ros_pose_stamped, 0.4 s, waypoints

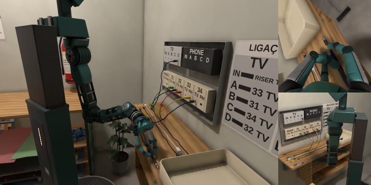R 76 -506 41, -23 -65 -72, 24 68 -69, 28, tips 0 29 107, 16 9 152, -16 9 152. Base. Camera -421 -826 493, 75 60 -30, 63 -78 1
pose: {position: {x: 0.0758, y: -0.5058, z: 0.0407}, orientation: {x: -0.157, y: -0.914, z: 0.368, w: 0.062}}
gripper: {position: 0.0277}
thumb: {thumb_x: 0.0000, thumb_y: 0.0295, thumb_z: 0.1066}
index: {index_x: 0.0159, index_y: 0.0092, index_z: 0.1523}
middle: {middle_x: -0.0161, middle_y: 0.0093, middle_z: 0.1522}
base: {forward: 0.0000, left: 0.0000, turn_left: 0.000}

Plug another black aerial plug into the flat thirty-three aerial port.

pose: {position: {x: 0.0702, y: -0.5193, z: 0.0256}, orientation: {x: -0.165, y: -0.911, z: 0.371, w: 0.065}}
thumb: {thumb_x: 0.0000, thumb_y: 0.0295, thumb_z: 0.1065}
index: {index_x: 0.0163, index_y: 0.0090, index_z: 0.1524}
middle: {middle_x: -0.0164, middle_y: 0.0089, middle_z: 0.1524}
